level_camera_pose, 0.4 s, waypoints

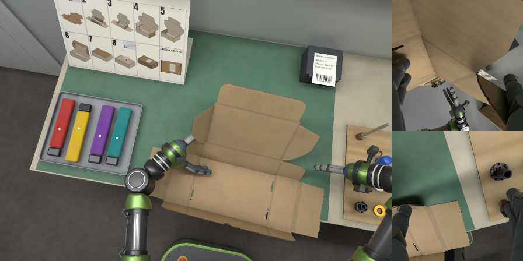R 444 898 94, 2 100 5, 92 1 -39, 126, tips 0 -75 145, 12 74 147, -12 73 147. L 44 936 185, 86 46 23, 7 -55 83, 126, tips 0 75 145, 12 -72 147, -12 -74 147. Base. Camera 1760, 1 97 26, 100 -1 0
R611724274502600505592501461126t500500500i500500500m500500500 L511734296586546523507445583126t500500500i500500500m500500500 B500500500

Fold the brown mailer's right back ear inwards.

L511732293587538531506429570126t500499500i500497499 B500501500
